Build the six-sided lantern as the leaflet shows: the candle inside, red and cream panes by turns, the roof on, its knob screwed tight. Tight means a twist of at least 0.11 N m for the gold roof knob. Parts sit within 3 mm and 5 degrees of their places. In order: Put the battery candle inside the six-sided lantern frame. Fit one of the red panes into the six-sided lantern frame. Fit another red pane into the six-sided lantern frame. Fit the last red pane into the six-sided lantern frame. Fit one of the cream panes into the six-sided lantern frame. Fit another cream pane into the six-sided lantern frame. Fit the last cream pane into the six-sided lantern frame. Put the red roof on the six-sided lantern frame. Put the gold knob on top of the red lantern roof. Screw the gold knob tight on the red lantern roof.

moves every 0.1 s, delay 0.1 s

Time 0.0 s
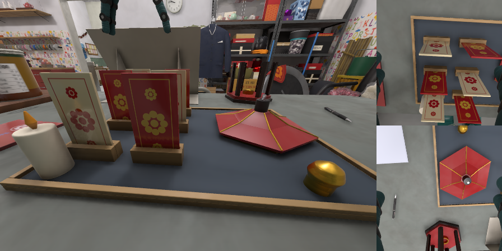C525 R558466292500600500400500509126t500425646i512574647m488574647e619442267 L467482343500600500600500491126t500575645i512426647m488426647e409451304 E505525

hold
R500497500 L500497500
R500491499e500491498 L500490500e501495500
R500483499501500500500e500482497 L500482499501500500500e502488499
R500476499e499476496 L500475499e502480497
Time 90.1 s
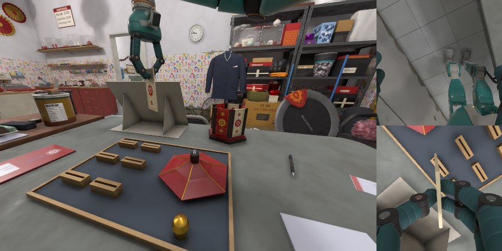C521 R474499353497600498420497439000t500491645i512507647m488507646e545457340 L403488238500600500569500572126t500575645i512426647m488426647e391448166 E454520

R544502532500516500500
R545503532500516500500
R545502532500517500500
R543501530500517500500t500515493i500487494
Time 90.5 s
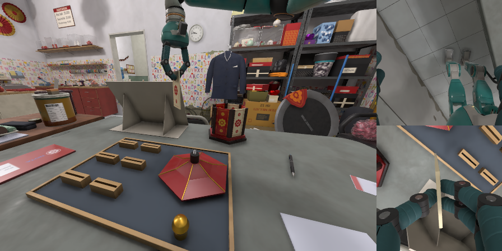C521 R493499367497600499408496460000t500491645i512507647m488507646e561456340 L403488238500600500569500572126t500575645i512426647m488426647e391448166 E454520

R541500531500516500500
R541500532500516500500
R542499533500516501500e517495495
R543499534500516501500e514495494
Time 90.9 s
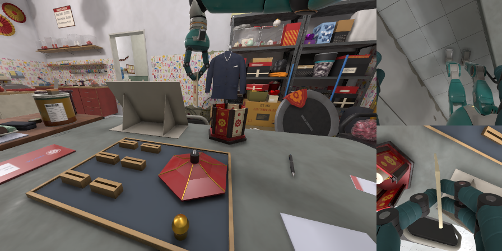C521 R511500380496600499401496484000t500491645i512507647m488507646e571455337 L403488238500600500569500572126t500575645i512426647m488426647e391448166 E454520

R542499534500516500500
R540501532500515500500
R531500525501511500500
R520501516501507500500
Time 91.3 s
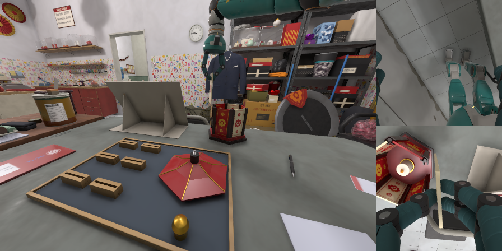C521 R528500394494600500400494507000t500491645i512507647m488507646e575455336 L403488238500600500569500572126t500575645i512426647m488426647e391448166 E454520

R510501508
hold
hold
R499500499500501500500
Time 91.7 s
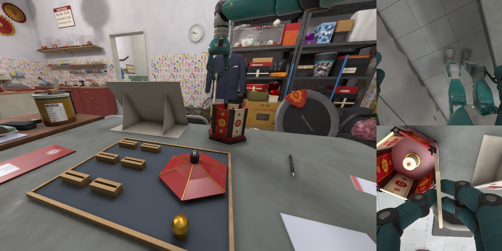C521 R532500397494600500401494511000t500491645i512507647m488507646e575455336 L403488238500600500569500572126t500575645i512426647m488426647e391448166 E454520

hold
hold
R502504502
R504509504
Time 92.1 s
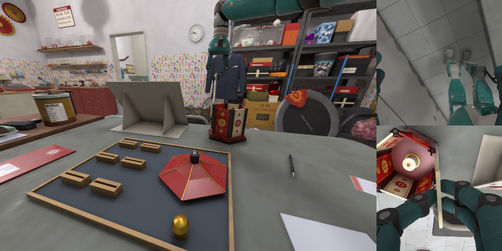C521 R532500397494600500401494511000t500491645i512507647m488507646e576455336 L403488238500600500569500572126t500575645i512426647m488426647e391448166 E454520

R503512503
R501511500
R500511499
R500513499
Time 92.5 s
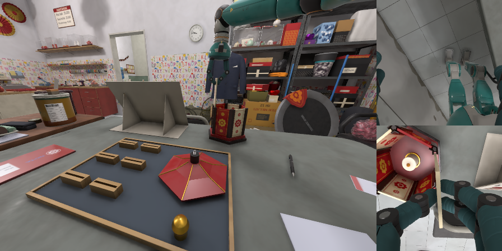C521 R533505398494600500401494512000t500491645i512507647m488507646e576456336 L403488238500600500569500572126t500575645i512426647m488426647e391448166 E454520

R500520500
R501527500
R501531500
R500531500
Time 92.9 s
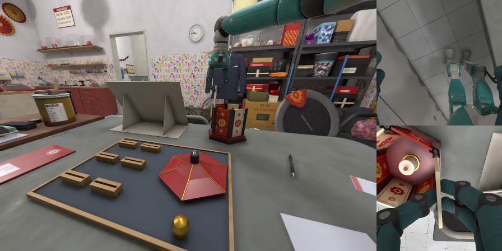C521 R533514398494600500401494512000t500491645i512507647m488507646e577458336 L403488238500600500569500572126t500575645i512426647m488426647e391448166 E454520

R500531500
R500531500
R501529500
R502527500
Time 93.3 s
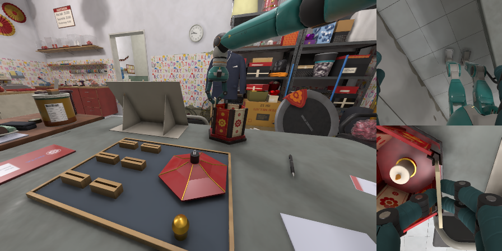C521 R533528398494600500401494512000t500491645i512507647m488507646e578462336 L403488238500600500569500572126t500575645i512426647m488426647e391448166 E454520

R502521500
R501516500
R501508500
hold
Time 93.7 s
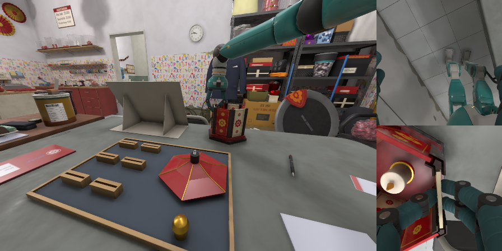C521 R533536398494600500401494512000t500492645i512507647m488507646e578466337 L403488238500600500569500572126t500575645i512426647m488426647e391448166 E454520

hold
Rt500511495i500489495m500491496
Rt500504499i500496499m500497499
Rt500499500i500501500m500501500
Rt500498500i500502500m500502500
R501502501t500497500i500503500m500503500
Rt500496500i500503500m500504500
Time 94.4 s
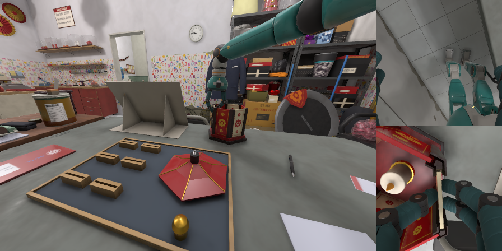C521 R533536398494600500401494512002t500490645i512509647m488509647e578466337 L403488238500600500569500572126t500575645i512426647m488426647e391448166 E454520

Rt500488500i500513499m500512500
Rt500482500i500519499m500518500
Ri500516500
Ri500509500m500509500
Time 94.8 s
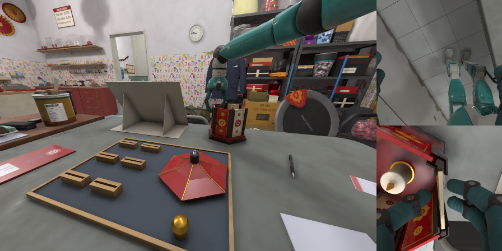C521 R533536398494600500401494512024t500479645i512520646m488520647e577466337 L403488238500600500569500572126t500575645i512426647m488426647e391448166 E454520

hold
hold
R500498499
R500491499
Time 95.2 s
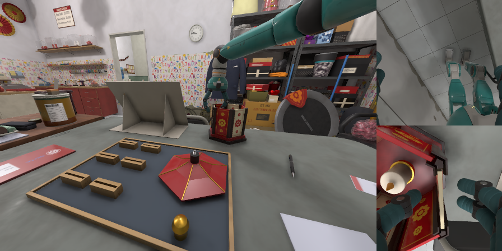C521 R533536398494600500401494512042t500470645i512529647m488529647e577466337 L403488238500600500569500572126t500575645i512426647m488426647e391448166 E454520

R500482498
R499471495500498500500
R497465489499495500500
R492472476500490499500
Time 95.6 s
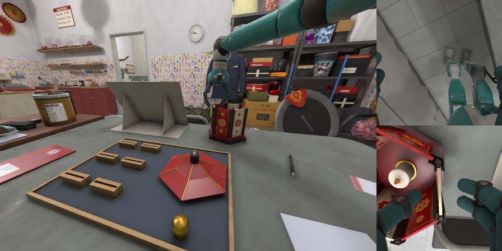C521 R533527396494600500401494509042t500470645i512529647m488529647e579463336 L403488238500600500569500572126t500575645i512426647m488426647e391448166 E454520

R488487463500485499500
R485495457500482499500
R485498456499482499500
R483499454499482499500
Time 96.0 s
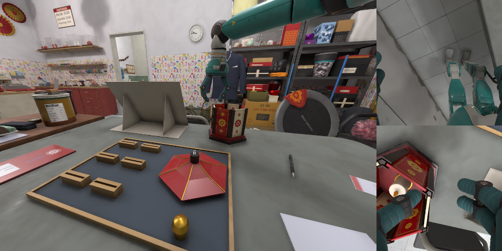C521 R528521381496600500401496487042t500470645i512529647m488529647e585457332 L403488238500600500569500572126t500575645i512426647m488426647e391448166 E454520

R482500454499482499500
R481500455500482499500
R482500456500482499500
R482500456500481500500
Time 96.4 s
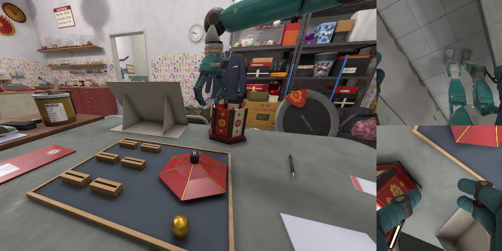C521 R520521361498600499408498461042t500470645i512529647m488529647e588454330 L403488238500600500569500572126t500575645i512426647m488426647e391448166 E454520

R482500455499481500500e496496501
R482500454499482499500
R482500453500482499500
R484509453500482499500
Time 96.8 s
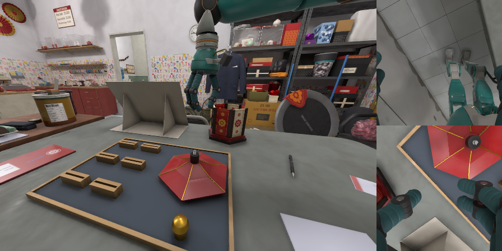C521 R513521342499600499422499437042t500470645i512529647m488529647e587453330 L403488238500600500569500572126t500575645i512426647m488426647e391448166 E454520

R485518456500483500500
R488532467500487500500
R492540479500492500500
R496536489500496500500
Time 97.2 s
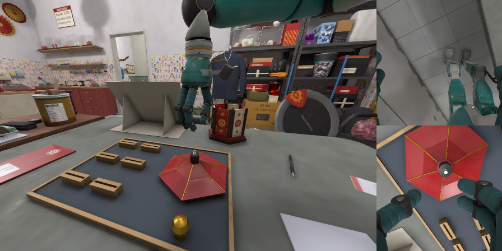C521 R507531325500600500438500422042t500470645i512529647m488529647e581458334 L403488238500600500569500572126t500575645i512426647m488426647e391448166 E454520

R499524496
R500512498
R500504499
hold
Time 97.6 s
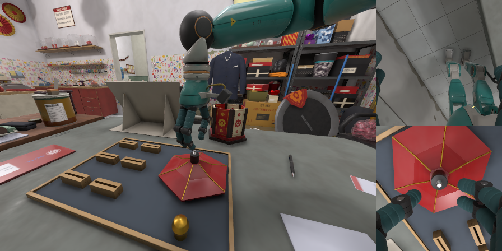C521 R506540323500600500439500421042t500470645i512529647m488529647e578464336 L403488238500600500569500572126t500575645i512426647m488426647e391448166 E454520

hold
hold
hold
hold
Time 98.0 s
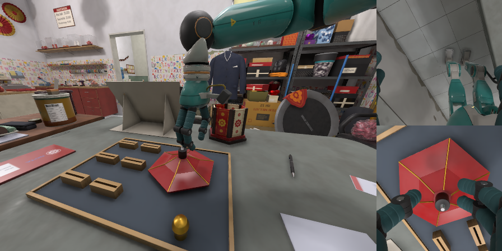C521 R506540323500600500439500421042t500470645i512529647m488529647e578464336 L403488238500600500569500572126t500575645i512426647m488426647e391448166 E454520

hold
R499500501
R494499505
R487499509
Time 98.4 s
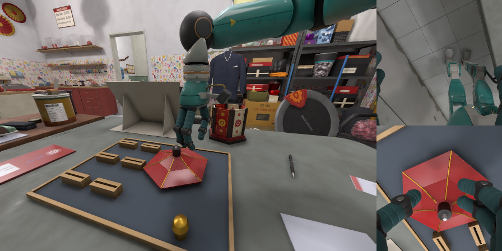C521 R506540323500600500439500421042t500470645i512529647m488529647e578464336 L403488238500600500569500572126t500575645i512426647m488426647e391448166 E454520

R478499514
R472499517
R473498516e477506507
R481498512500500500500
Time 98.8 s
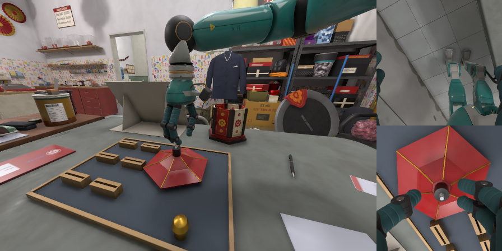C521 R496539330500600500439500421042t500470645i512529647m488529647e571467339 L403488238500600500569500572126t500575645i512426647m488426647e391448166 E454520

R490499507
hold
hold
hold
R501507500
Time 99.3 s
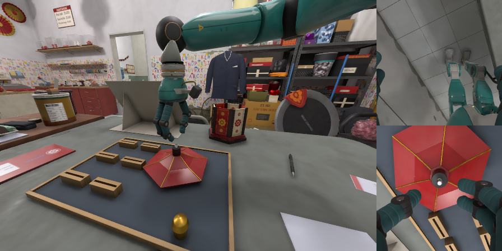C521 R493538332500600500439500421042t500470645i512529647m488529647e566468340 L403487238500600500569500572126t500575645i512426647m488426647e391448167 E454520

R502515500
R502524500
R501528501
R501525501
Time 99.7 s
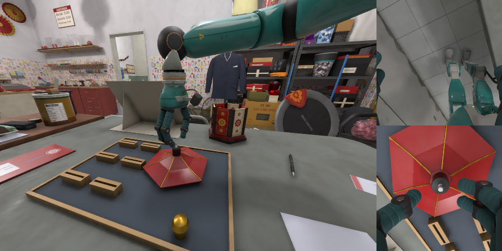C521 R493544332500600500439500421042t500470645i512529647m488529647e566470340 L403487238500600500569500572126t500575645i512426647m488426647e391448167 E454520

R501518500
R500509500
hold
hold
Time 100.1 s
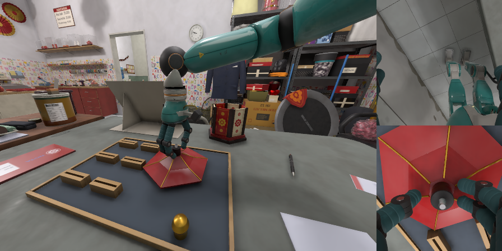C521 R493552332500600500439500421042t500470645i512529647m488529647e565474340 L403487238500600500569500572126t500575645i512426647m488426647e391448167 E454520

R501500500
Rt500504500i500496500m500496500
R500500500t500505500i500495500m500495500
Rt500505500i500495500m500495500
Rt500505500i500495500m500495500
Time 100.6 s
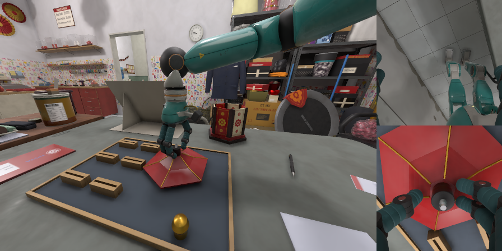C521 R494552332500600500439500421036t500473645i512526647m488526647e565474340 L403487238500600500569500572126t500575645i512426647m488426647e391448167 E454520

Rt500505500i500495500m500495500
Rt500505500i500495500m500495500
Rt500505500i500495500m500495500
Rt500505500i500495500m500499500
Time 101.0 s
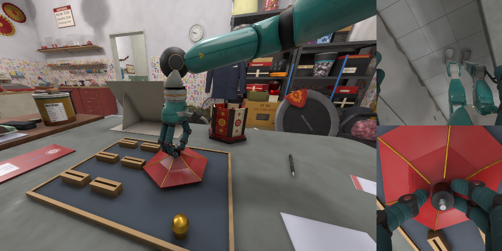C521 R494552332500600500439500421024t500479645i512521647m488521647e565474340 L403487238500600500569500572126t500575645i512426647m488426647e391448167 E454520

Rt500505500i500495500
Rt500501500i500499500m500498500
Rt500507497i500494497m500492497
Rt500514493i500488495m500486495
Rt500517492i500486494m500484494
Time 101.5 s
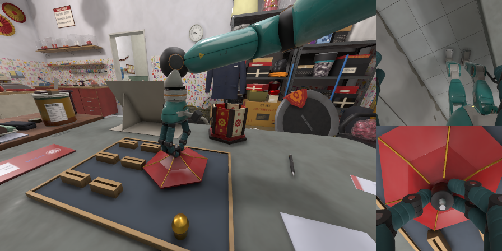C521 R494552332500600500439500421017t500483645i512517646m488519647e565474340 L403487238500600500569500572126t500575645i512426647m488426647e391448167 E454520

R500500500t500517492i500487495
Ri500487495m500484494
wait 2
R500491500
R501481501
R502466501
